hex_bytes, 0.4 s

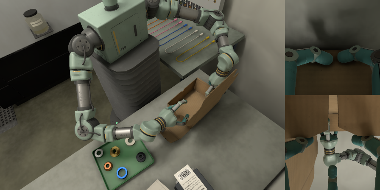R 115 763 457, 72 29 62, -44 -50 75, 73, tips 0 -45 147, 39 23 147, -38 22 146. L 305 846 591, -18 97 -17, 93 12 -34, 22, tips 0 18 131, 11 -2 127, -24 -16 134. Base. Camera 869, -9 80 59, 99 12 0

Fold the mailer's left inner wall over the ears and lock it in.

8017FF7FC8008008006A68008008007F88077F280080080081B8118137A48AA7F0F4B800800800800800800800800800800800800
